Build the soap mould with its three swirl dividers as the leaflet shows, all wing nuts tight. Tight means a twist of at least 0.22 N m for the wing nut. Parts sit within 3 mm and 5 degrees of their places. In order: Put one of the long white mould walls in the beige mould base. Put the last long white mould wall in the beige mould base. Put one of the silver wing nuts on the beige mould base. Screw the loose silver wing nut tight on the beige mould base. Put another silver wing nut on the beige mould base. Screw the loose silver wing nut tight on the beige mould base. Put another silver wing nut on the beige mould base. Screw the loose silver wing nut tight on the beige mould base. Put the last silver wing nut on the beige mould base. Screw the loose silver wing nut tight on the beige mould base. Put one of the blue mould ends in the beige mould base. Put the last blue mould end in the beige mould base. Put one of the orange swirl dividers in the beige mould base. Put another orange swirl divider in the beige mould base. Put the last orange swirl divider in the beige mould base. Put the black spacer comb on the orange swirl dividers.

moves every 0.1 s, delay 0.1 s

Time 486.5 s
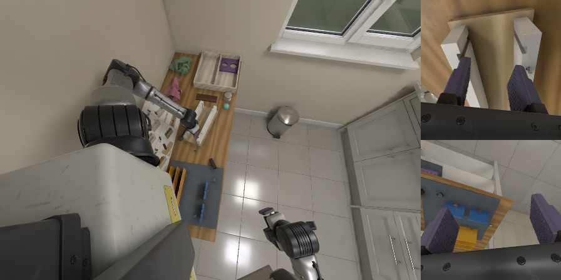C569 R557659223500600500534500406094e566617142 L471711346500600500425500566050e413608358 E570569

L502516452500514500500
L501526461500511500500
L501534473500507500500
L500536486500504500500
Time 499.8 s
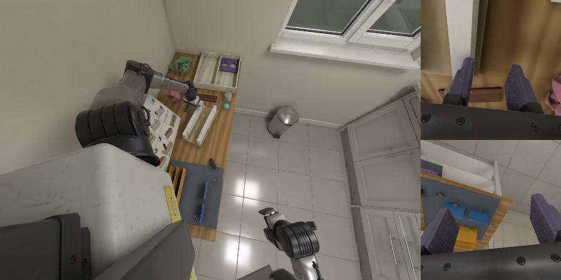C569 R557659223500600500534500406094e566617142 L468717400500600500408500540043e427612361 E570569

L511498528501491500500
L513500516501491500500
L515501504500492500500
L516501496500492500500
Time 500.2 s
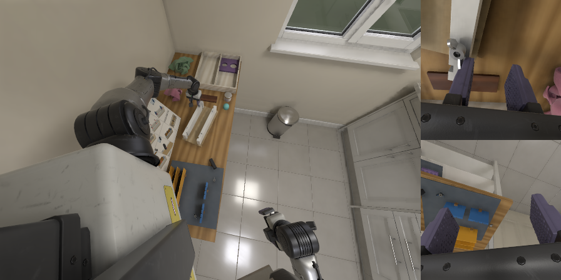C569 R557659223500600500534500406094e566617142 L472717409500600500404500530042e435617360 E570569

L516500491500492500500
L510500480500492500500
L501501474500492500500
L497501480
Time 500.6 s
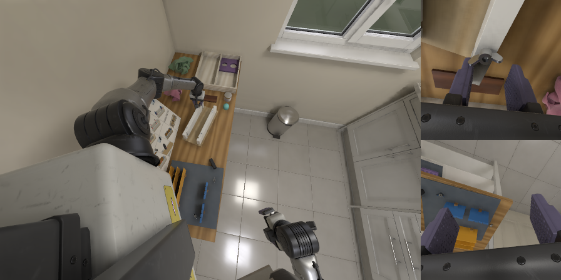C569 R557659223500600500534500406094e566617142 L478717406500600500401500517042e436618360 E570569

hold
hold
hold
hold
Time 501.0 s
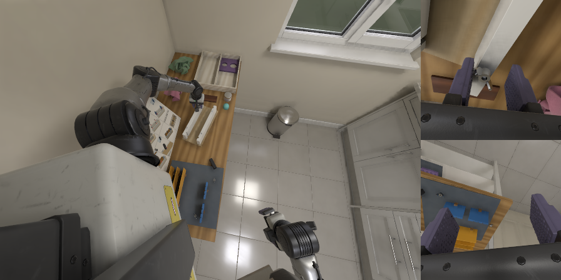C569 R557659223500600500534500406094e566617142 L477717400500600500401500513042e433616360 E570569

hold
L499500487500496500500
L496500475500493500500
L490500477500492500500
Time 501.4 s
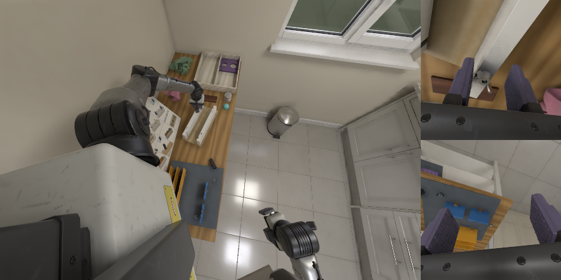C569 R557659223500600500534500406094e566617142 L477717397500600500400500509042e432615360 E570569

L487500488500492500500
L484500498500492500500
L484500503500492500500
L487500514500492500500
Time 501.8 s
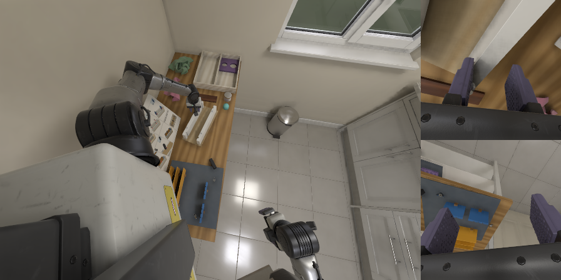C569 R557659223500600500534500406094e566617142 L472717393501600500400501497043e426612361 E570569

L492500524500491501500
L496500529500491500500
L497500530500492500500
L504500520500492500500
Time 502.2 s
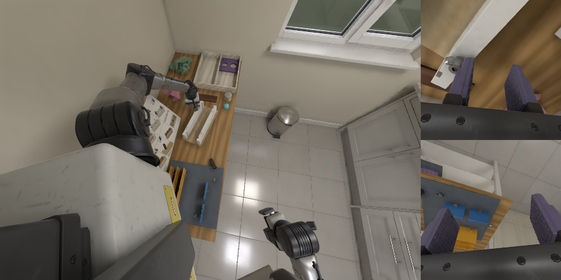C569 R557659223500600500534500406094e566617142 L469717401500600500401500487042e427613360 E570569

L512501510500492500500
L516500504501492500500
L518500499501492500500
L516500486500491500500e502497502
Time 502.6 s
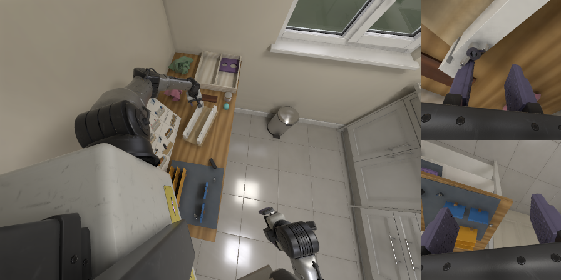C569 R557659223500600500534500406094e566617142 L473717406500600500404500474042e433617360 E570569

L513500475500492500500
L512500469500492500500
L511501469500492500500
L502500476500492500500
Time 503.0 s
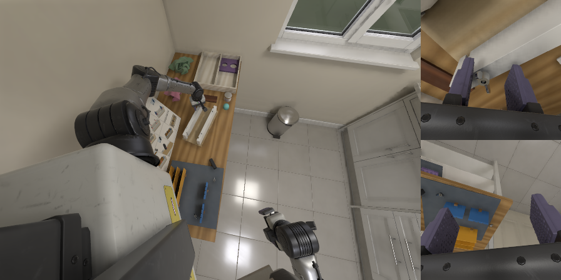C569 R557659223500600500534500406094e566617142 L479718396500600500407500462042e432615360 E570569

L493500484500492500500
L487500490499492500500
L484501495499492500500
L482501506500492500500
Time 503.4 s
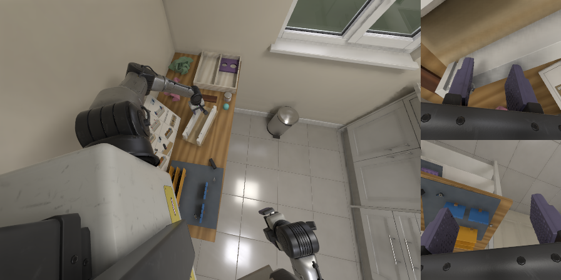C569 R557659223500600500534500406094e566617142 L476717390500600500413500451043e428613361 E570569

L482500518500492500500
L483500525500492500500
L483499526500491501500
L494500520500491500500
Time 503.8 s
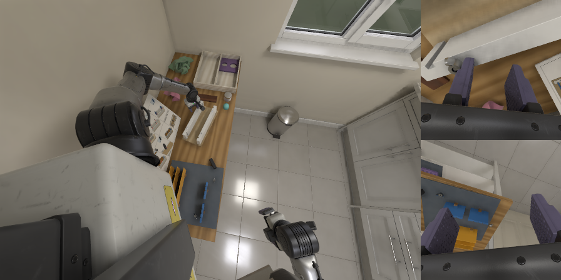C569 R557659223500600500534500406094e566617142 L470718396500600500418500443042e426612361 E570569

L505500514500492500500
L512500511500492500500
L516500507501492500500
L521500496501492500500
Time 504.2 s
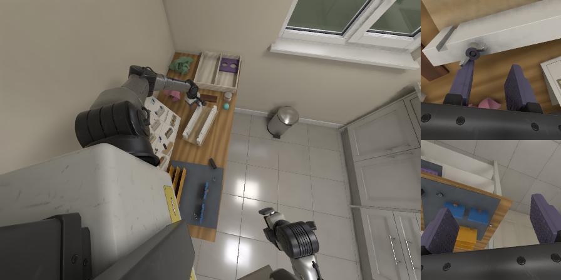C569 R557659223500600500534500406094e566617142 L470718402500600499426499433042e429615360 E570569

L522500486500492500500
L519500490500492499500
L514500499500492499500
L505500504
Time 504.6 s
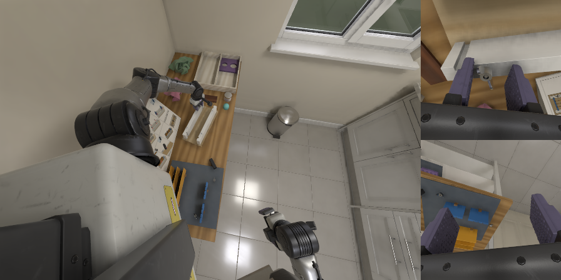C569 R557659223500600500534500406094e566617142 L479718399501600500435500424042e432617359 E570569

hold
L500500500
L500500500500500500460
L500500500500500500460
L500500500500500500460
hold
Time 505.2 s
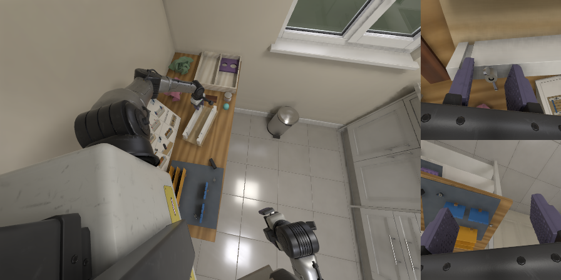C569 R557659223500600500534500406094e566617142 L479718400500600500438500422042e433618359 E570569

hold
L500500500500500500466
hold
hold
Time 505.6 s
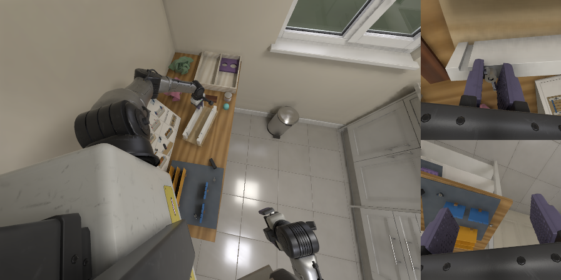C569 R557659223500600500534500406094e566617142 L479718400500600500438500422016e433618359 E570569

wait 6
L501500501
hold
hold
L501500501500508500500
L501500501500518500500
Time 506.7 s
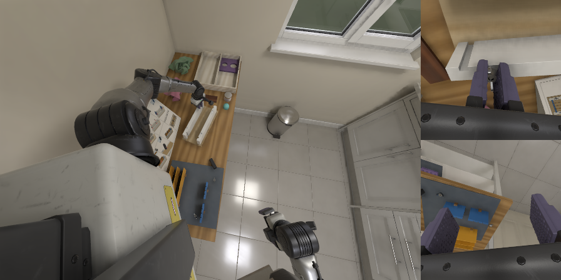C569 R557659223500600500534500406094e566617142 L479718400500600500438500422012e434618359 E570569

L501500501500525500500
L501500501500528500500
L501500501500529500500
L501500501500530500500
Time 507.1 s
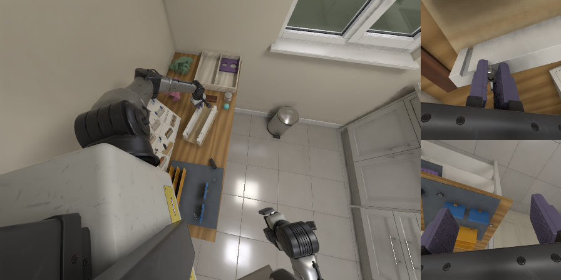C569 R557659223500600500534500406094e566617142 L479718400500600500416500446012e434618359 E570569

L501500501500530500500
L501500501500530500500e502496503
L501500501500531500500
L501500501500531500500
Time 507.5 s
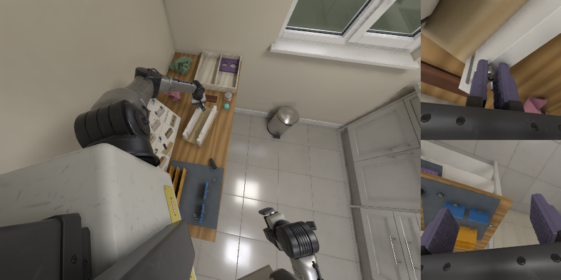C569 R557659223500600500534500406094e566617142 L479718400500600500402500480012e434617360 E570569

L501500501500531500500
L501500501500530500500
L501500501500527500500
L501500501500523499500
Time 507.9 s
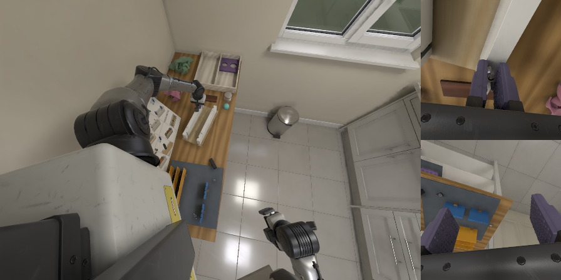C569 R557659223500600500534500406094e566617142 L479718400500600500404500528012e435616361 E570569

L501500501500515499500
hold
hold
L500500500500500500500
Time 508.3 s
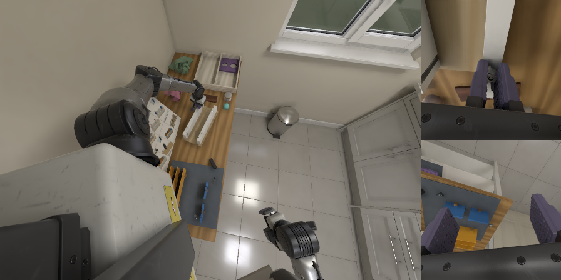C569 R557659223500600500534500406094e566617142 L479718400500600500411500546012e435616361 E570569

hold
hold
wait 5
L500500500500500500522
hold
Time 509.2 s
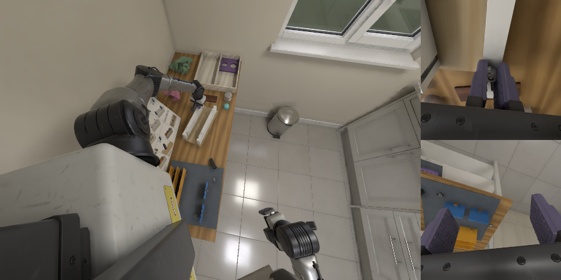C569 R557659223500600500534500406094e566617142 L479718400500600500411500546012e435616361 E570569

hold
hold
hold
hold
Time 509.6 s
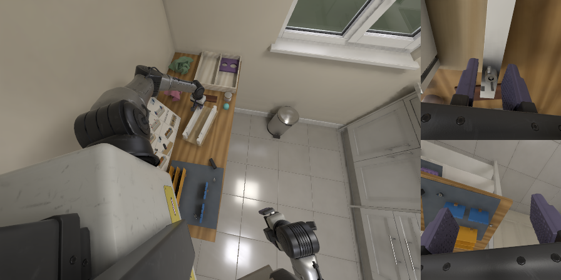C569 R557659223500600500534500406094e566617142 L480718400500600500411500546034e435616361 E570569

hold
hold
L500500500500500500466
hold
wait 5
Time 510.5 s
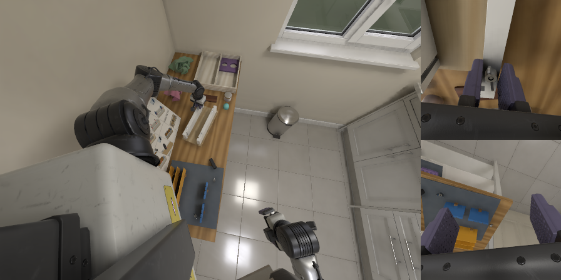C569 R557659223500600500534500406094e566617142 L479718400500600500411500546018e435616361 E570569

hold
hold
hold
L500500500500511500500
L501500501500520500500
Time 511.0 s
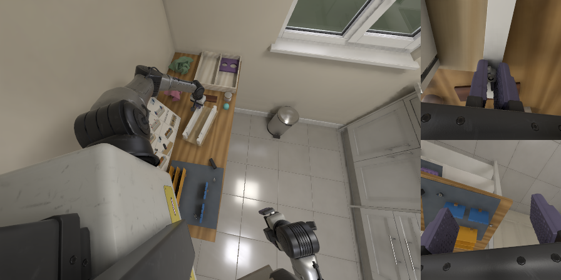C569 R557659223500600500534500406094e566617142 L479718400500600500411500546012e435616361 E570569

L501500501500526500500
L501500501500528500500
L501500501500527500500
L501500501500524500500
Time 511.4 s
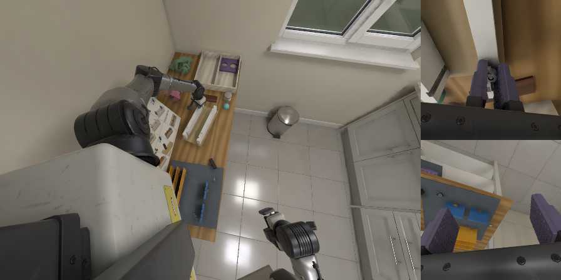C569 R557659223500600500534500406094e566617142 L480718400500600499429500570012e435616361 E570569

L501500501500516500500
hold
hold
L501500501501504500522
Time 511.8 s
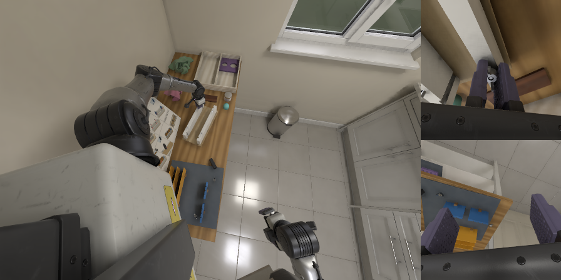C569 R557659223500600500534500406094e566617142 L480718400500600499444500583012e435616361 E570569

hold
hold
hold
L499500500500501500500
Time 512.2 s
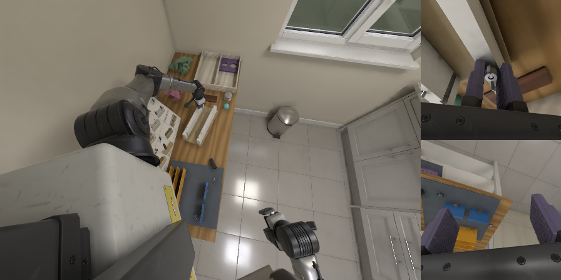C569 R557659223500600500534500406094e566617142 L480717401500600500445500584023e435616361 E570569

hold
hold
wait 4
L499500499
hold
